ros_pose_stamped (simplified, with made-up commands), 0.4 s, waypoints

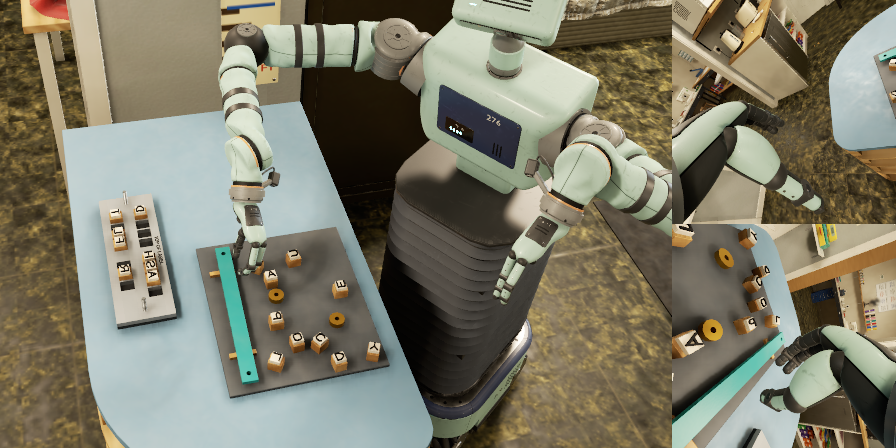R 607 -180 114, 36 -13 -92, 42 91 3, 31, tips 12 18 105, 17 61 105, 3 61 105. L 484 284 336, 0 0 -100, -100 0 0, 81, tips 13 10 103, 18 -89 104, 3 -90 105. Base. Camera 1359 541 1308, -57 -39 -72, -63 77 8
right_pose: {position: {x: 0.6075, y: -0.1801, z: 0.1135}, orientation: {x: 0.212, y: 0.957, z: -0.026, w: 0.195}}
right_gripper: {position: 0.0310}
right_thumb: {thumb_x: 0.0122, thumb_y: 0.0175, thumb_z: 0.1046}
right_index: {index_x: 0.0174, index_y: 0.0612, index_z: 0.1050}
right_middle: {middle_x: 0.0033, middle_y: 0.0610, middle_z: 0.1053}
left_pose: {position: {x: 0.4840, y: 0.2836, z: 0.3356}, orientation: {x: 0.707, y: -0.707, z: 0.000, w: 0.002}}
left_gripper: {position: 0.0806}
left_thumb: {thumb_x: 0.0127, thumb_y: 0.0103, thumb_z: 0.1033}
left_index: {index_x: 0.0178, index_y: -0.0890, index_z: 0.1043}
left_middle: {middle_x: 0.0034, middle_y: -0.0895, middle_z: 0.1052}
base: {forward: 0.0000, left: 0.0000, turn_left: 0.000}

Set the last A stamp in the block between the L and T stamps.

right_pose: {position: {x: 0.5441, y: -0.1614, z: 0.1040}, orientation: {x: 0.267, y: 0.964, z: 0.001, w: 0.000}}
right_thumb: {thumb_x: 0.0123, thumb_y: 0.0174, thumb_z: 0.1046}
right_middle: {middle_x: 0.0033, middle_y: 0.0602, middle_z: 0.1053}
left_pose: {position: {x: 0.4837, y: 0.2834, z: 0.3359}, orientation: {x: 0.707, y: -0.707, z: 0.000, w: 0.001}}
